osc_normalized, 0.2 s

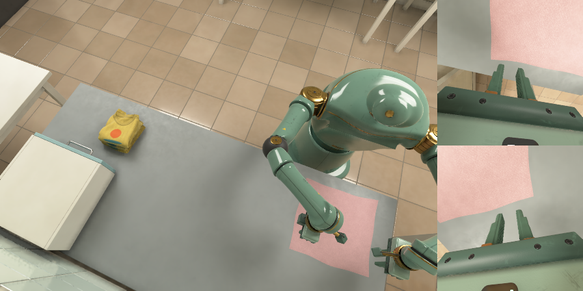R 672 -122 111, 6 1 -100, 100 0 6, 24. L 671 148 105, 6 0 -100, -100 2 -6, 24. Base. Camera 852 -360 1060, -35 -17 -92, -38 92 -2

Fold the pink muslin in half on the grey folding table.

[0.000, 0.000, 0.000, 0.000, 0.000, 0.000, 0.56, 0.000, 0.000, 0.000, 0.000, 0.000, 0.000, 0.56, 0.011, 0.031, 0.000]
